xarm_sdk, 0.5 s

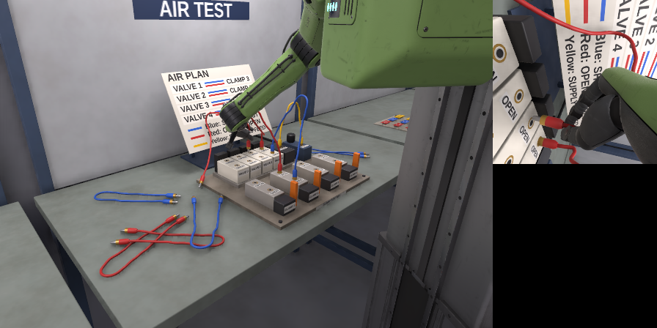R 115 -708 988, -69 -45 -57, 53 -85 3, 0, tips 19 38 125, 21 57 126, 6 34 92, -11 46 115. Base. Camera 303 397 1361, -15 -91 -39, -99 16 0
arm.set_servo_cartesian([115.3, -708.5, 988.3, 177.0, 55.2, 29.4])
arm.set_gripper_position(0)
arm.move_thumb(19.3, 37.9, 124.8)
arm.move_index(20.8, 56.5, 125.8)
arm.move_middle(5.5, 33.6, 91.6)
arm.move_ring(-11.4, 45.7, 114.8)
base.move(0.0, 0.0, 0.0)

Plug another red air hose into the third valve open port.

arm.set_servo_cartesian([108.2, -708.3, 991.3, 177.0, 55.2, 31.8])
arm.move_thumb(19.3, 40.4, 124.7)
arm.move_index(20.6, 53.8, 125.7)
arm.move_middle(5.6, 33.2, 91.3)
arm.move_ring(-11.4, 45.8, 114.9)
base.move(0.2, 0.0, 0.0)
